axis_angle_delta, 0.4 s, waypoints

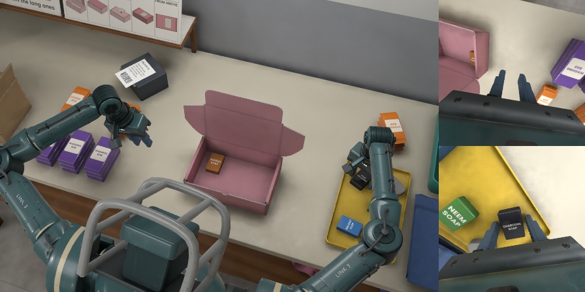R 603 -362 18, 0 0 -100, 45 89 0, 55. L 454 257 149, 14 -24 -96, 2 97 -24, 28. Base. Camera -224 -235 1305, 52 20 -83, 32 -95 -3

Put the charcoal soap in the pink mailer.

right position: 0.0 0.0 0.1; rotation: 0.16 0.99 0.05 0.1; gripper: 4.6
